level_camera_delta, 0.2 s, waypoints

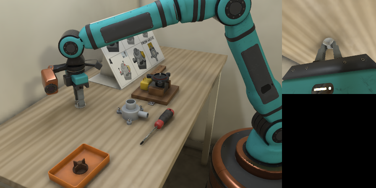R -237 504 883, 0 100 0, 55 0 -84, 23. Camera 526, 0 48 88, 100 0 0

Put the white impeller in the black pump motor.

R501486500500500500477
